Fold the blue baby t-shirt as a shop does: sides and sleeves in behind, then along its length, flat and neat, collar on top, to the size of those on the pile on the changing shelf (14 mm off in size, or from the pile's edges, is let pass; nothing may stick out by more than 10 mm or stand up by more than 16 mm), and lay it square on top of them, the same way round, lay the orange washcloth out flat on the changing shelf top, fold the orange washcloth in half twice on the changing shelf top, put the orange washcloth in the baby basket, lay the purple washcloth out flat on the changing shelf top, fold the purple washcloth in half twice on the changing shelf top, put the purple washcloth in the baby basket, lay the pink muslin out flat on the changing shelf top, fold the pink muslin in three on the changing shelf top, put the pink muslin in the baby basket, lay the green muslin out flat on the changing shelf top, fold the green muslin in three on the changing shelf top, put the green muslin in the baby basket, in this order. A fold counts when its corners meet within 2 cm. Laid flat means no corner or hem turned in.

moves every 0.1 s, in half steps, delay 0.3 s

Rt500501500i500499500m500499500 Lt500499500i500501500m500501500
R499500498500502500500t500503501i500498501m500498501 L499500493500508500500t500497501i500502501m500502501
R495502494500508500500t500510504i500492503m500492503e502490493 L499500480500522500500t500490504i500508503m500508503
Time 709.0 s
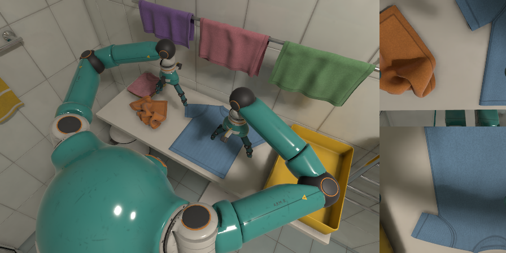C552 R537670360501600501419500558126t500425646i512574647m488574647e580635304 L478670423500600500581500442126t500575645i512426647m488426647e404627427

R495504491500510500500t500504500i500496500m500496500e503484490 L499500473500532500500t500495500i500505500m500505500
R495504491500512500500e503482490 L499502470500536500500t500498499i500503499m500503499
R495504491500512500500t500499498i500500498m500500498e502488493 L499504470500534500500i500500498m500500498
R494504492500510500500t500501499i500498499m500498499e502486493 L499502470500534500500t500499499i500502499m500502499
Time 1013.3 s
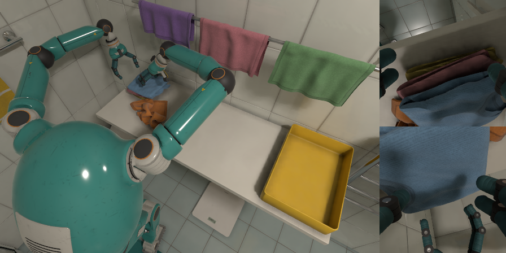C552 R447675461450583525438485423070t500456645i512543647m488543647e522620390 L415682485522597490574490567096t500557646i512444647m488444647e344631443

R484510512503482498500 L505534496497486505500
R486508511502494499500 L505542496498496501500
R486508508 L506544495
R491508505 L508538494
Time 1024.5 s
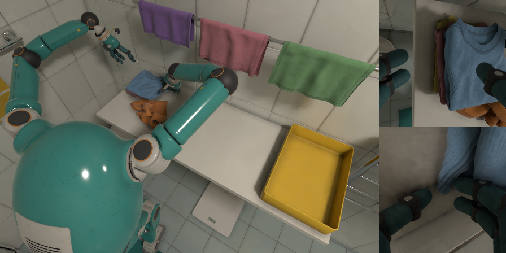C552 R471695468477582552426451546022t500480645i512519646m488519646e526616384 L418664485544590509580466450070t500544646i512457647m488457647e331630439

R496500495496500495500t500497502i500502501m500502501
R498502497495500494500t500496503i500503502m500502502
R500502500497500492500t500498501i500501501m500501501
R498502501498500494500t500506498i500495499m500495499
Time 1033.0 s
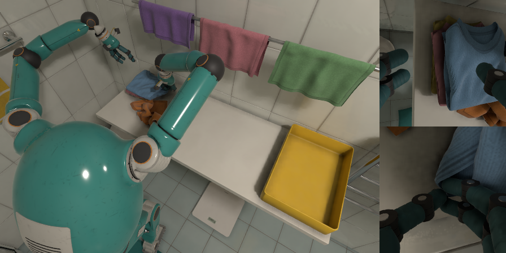C552 R470692462497592538418476552000t500495643i512508645m488504644e516607388 L418664485544590509580466450070t500544646i512457647m488457647e331630440

R497472490511502501500
R497472490511502501500
R498484494
R499494498
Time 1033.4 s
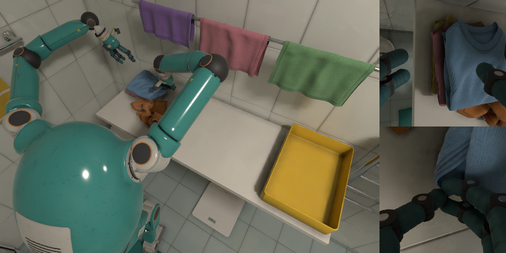C552 R469687460497589545419472551000t500495643i512508645m488504644e518604385 L418664485544590509580466450070t500544646i512457647m488457647e331630440

hold
R500500500
hold
hold
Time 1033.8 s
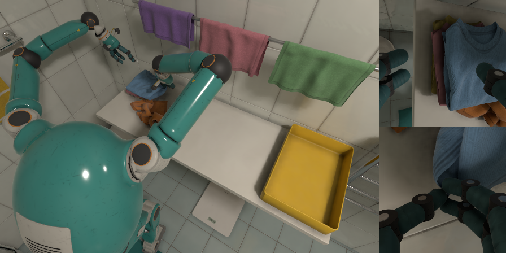C552 R469683459497587549419469550000t500495643i512508645m488504644e519603382 L418664485544590509580466450070t500544646i512457647m488457647e331630440

hold
hold
hold
hold
hold
hold
hold
hold
hold
hold
hold
hold
hold
hold
hold
hold
hold
hold
hold
hold
hold
Rt500509495
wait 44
R496484495503502498500
R491468492505502496500
R487460490505502496500
R487462490503502498500
R488462492504502499500e503492490
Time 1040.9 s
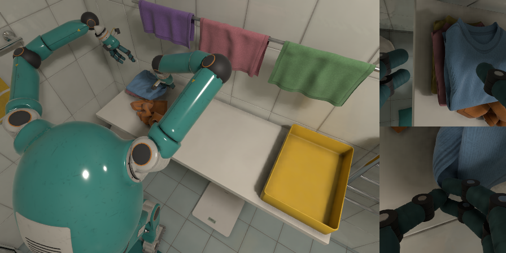C552 R468682459498587550419469551000t500495643i512508645m488504644e519602382 L418664485544590509580466450070t500544646i512457647m488457647e331630440

R490460490506502498500e504496492
R490462490505502496500
R487462490505500496500
R487460490503500498500e501496494
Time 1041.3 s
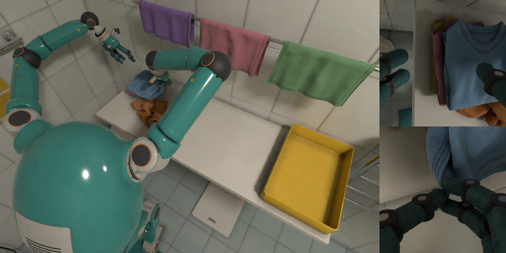C552 R466673457500585553420469551000t500495643i512508645m488504644e518599380 L418664485544590509580466450070t500544646i512457647m488457647e331630440

R488458489503502498500e503500495
R490460490505504496500e503500498
R490460490506502498500e505500496
R488460489506502498500e501494494
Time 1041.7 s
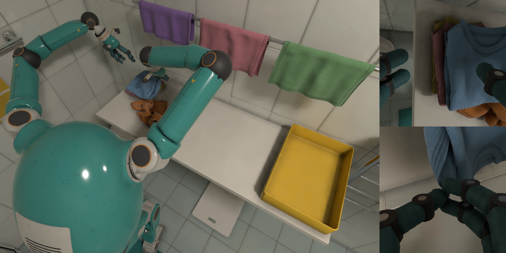C552 R463664454503583556419469550000t500495643i512508645m488504644e518597378 L418664485544590509580466450070t500544646i512457647m488457647e331630440

R488460489506502498500e498494497
R487458490506502498500e499498498
R490458490506502498500e499496498
R490458490506502498500e497496500
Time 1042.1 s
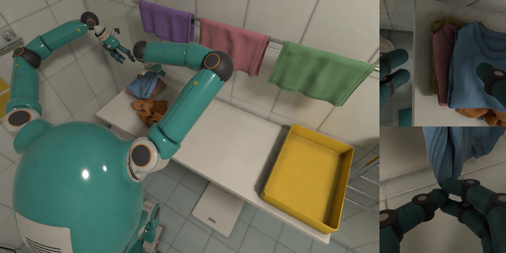C552 R461655452506580559420468550000t500495643i512508645m488504644e519596377 L418664485544590509580466450070t500544646i512457647m488457647e331630439

R487456490506502498500e496496501
R488460489506502498500e494498502
R488458489506502498500e493494501
R488456489506502498500e492496503
